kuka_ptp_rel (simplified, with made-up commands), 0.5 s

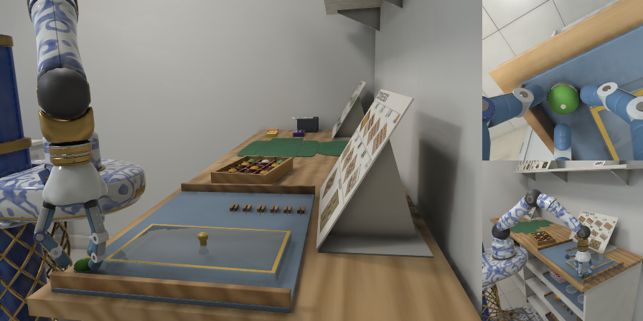R joints 58 44 2 84 -1 52 -88, 354 -452 42, 1 0 -100, 85 53 0, 41, tips 0 -28 147, 24 14 146, -26 15 147. Torso joints 505. Base. Camera 729 -1019 307, -20 96 -19, 98 19 -4

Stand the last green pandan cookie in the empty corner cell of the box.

PTP_REL {A1 -0.04, A2 1.06, A3 -0.01, A4 0.23, A5 -0.05, A6 -1.29, A7 0.07}
GRIP(41.4)
